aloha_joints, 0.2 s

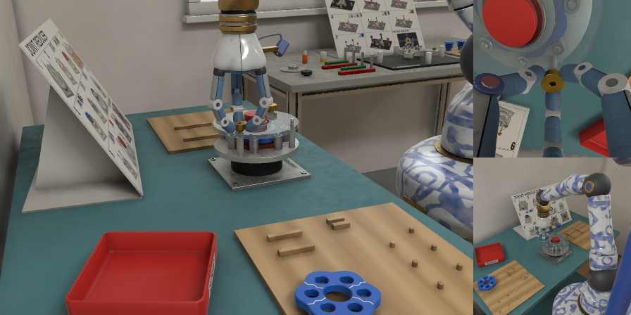R joints 40 22 34 103 -14 58 -77, 490 -100 114, 1 0 -100, 24 97 0, 20, tips 0 -17 146, 16 9 146, -15 10 147. Torso joints 461. Base. Camera 758 666 361, -30 -88 -36, -94 33 -3
[0.704, 0.389, 0.591, 1.797, -0.251, 1.020, -1.341, 0.14, 0.000, -0.017, 0.146, 0.016, 0.009, 0.146, -0.015, 0.010, 0.147, 0.461, 0.000, 0.000, 0.000]

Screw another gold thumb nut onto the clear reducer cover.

[0.617, 0.374, 0.476, 1.790, -0.193, 1.017, -0.865, 0.03, 0.000, -0.006, 0.141, 0.000, 0.001, 0.138, -0.002, -0.002, 0.139, 0.461, 0.000, 0.000, 0.000]
